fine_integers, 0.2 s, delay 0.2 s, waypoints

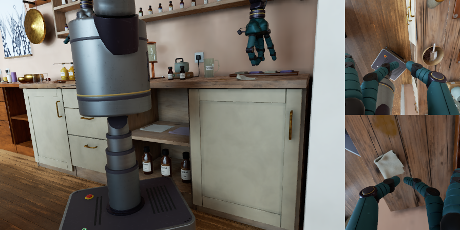R 816 50 1002, -1 1 -100, 87 49 -1, 10, tips 0 -22 230, 37 160 210, 0 15 232, -37 161 210. L -119 602 1176, 0 1 -100, 79 61 0, 22, tips 0 27 232, 37 -160 210, 0 -24 234, -37 -164 207. Camera -14 -1203 992, 24 95 -20, 97 -25 -5
81624,5019,100157,-15816,-27020,5,953,0,-2245,23011,3685,16028,21027,0,1538,23182,-3685,16075,20980,-11946,60194,117586,-13851,-28109,-86,2219,0,2665,23154,3685,-16047,21002,0,-2384,23426,-3685,-16381,20676

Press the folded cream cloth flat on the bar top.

81359,5245,99966,-19398,-24572,29,2080,0,-2637,23214,3685,16328,20703,0,2309,23524,-3685,16374,20601,-11988,60200,117647,-13676,-28064,-124,2129,0,2718,23153,3685,-16549,20516,0,-2324,23417,-3685,-16338,20672
